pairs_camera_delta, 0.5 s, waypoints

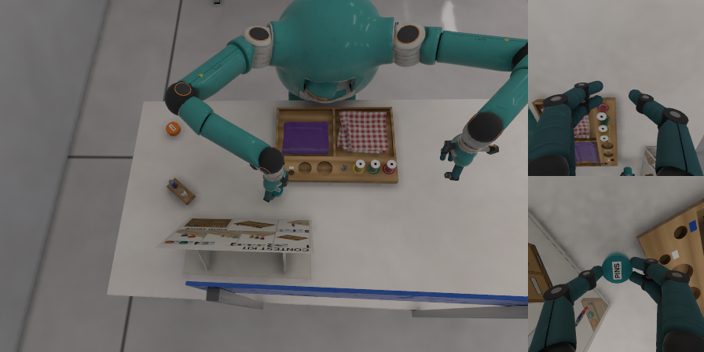R 41 43 1210, 9 36 93, 50 -82 27, 35, tips 0 -26 145, 12 27 146, -12 26 146. L 541 -30 1078, 9 36 93, -13 93 -35, 36, tips 0 27 146, 12 -26 147, -12 -27 146. Base. Camera 1216, -9 -36 -93

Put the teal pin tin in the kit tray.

R: position x=+51 y=-52 z=+2 rotation rx=-1.0 ry=-5.3 rz=-13.6 grip=-15 thumb thumb_x=+0 thumb_y=+12 thumb_z=-3 index index_x=+0 index_y=-9 index_z=-2 middle middle_x=+0 middle_y=-9 middle_z=-2 | L: position x=+0 y=+0 z=+0 grip=+1 thumb thumb_x=+0 thumb_y=+0 thumb_z=+0 index index_x=+0 index_y=-1 index_z=+0 middle middle_x=+0 middle_y=+0 middle_z=+0
